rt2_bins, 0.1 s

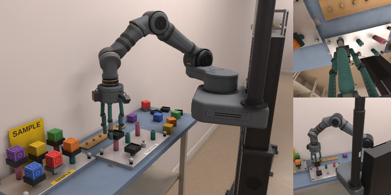R 464 210 89, 0 0 -100, 28 -96 0, 56. Base. Camera 46 1133 543, 27 -92 -29, -96 -28 0

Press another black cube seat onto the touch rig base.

0 128 128 127 127 127 128 162 128 128 128
